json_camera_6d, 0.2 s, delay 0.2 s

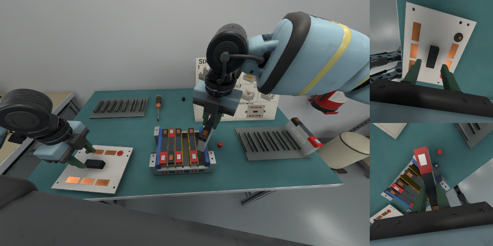R 81 0 387, 0 67 74, 88 34 -31, 22. L -330 115 412, 0 68 73, 7 -73 68, 46. Base. Head 9 48. Camera 477, 0 -67 -74
{"right": {"position": [0.081, 0.000, 0.387], "rotation": [0.466, -0.655, 0.595, 0.885, 0.344, -0.315], "gripper": 0.022}, "left": {"position": [-0.330, 0.115, 0.412], "rotation": [-0.997, -0.051, 0.053, 0.074, -0.731, 0.678], "gripper": 0.046}, "base": [0.000, 0.000, 0.000], "head": [0.157, 0.833]}

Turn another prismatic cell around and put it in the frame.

{"right": {"position": [0.008, 0.022, 0.392], "rotation": [-0.021, -0.743, 0.669, 1.000, -0.017, 0.012], "gripper": 0.000}, "left": {"position": [-0.330, 0.115, 0.411], "rotation": [-0.997, -0.050, 0.054, 0.074, -0.732, 0.678], "gripper": 0.046}, "base": [0.000, 0.000, 0.000], "head": [0.157, 0.832]}
